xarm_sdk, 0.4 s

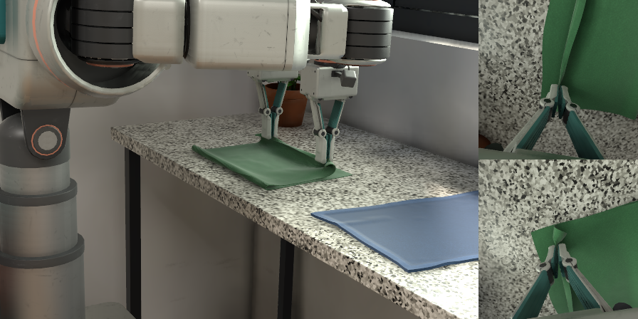R 582 -99 39, -1 0 -100, -100 3 1, 2. L 590 115 39, -1 0 -100, -100 3 1, 2. Camera -355 -1319 443, 50 82 -26, 86 -51 3
right.set_servo_cartesian([581.6, -98.7, 39.0, 179.3, -0.1, -91.7])
right.set_gripper_position(13)
left.set_servo_cartesian([590.3, 114.6, 39.3, 179.2, -0.1, -91.9])
left.set_gripper_position(12)

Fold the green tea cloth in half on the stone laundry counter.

right.set_servo_cartesian([593.4, -98.2, 26.5, 179.9, 0.1, -91.7])
right.set_gripper_position(14)
left.set_servo_cartesian([603.5, 114.2, 26.4, 180.1, 0.0, -91.8])
left.set_gripper_position(0)
